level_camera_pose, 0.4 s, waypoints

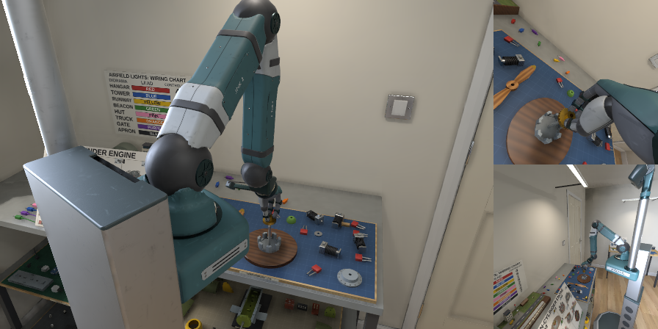R 65 651 906, 1 100 -1, 48 0 88, 11, tips 16 33 124, 22 60 126, 4 57 124. Base. Camera 794, 0 47 89, 100 1 0
R516663476501600499548500588011t500500500i500500500m500500500 B500500500

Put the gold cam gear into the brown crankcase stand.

R516665477502600500547499588000t502512497i499490497m500498499
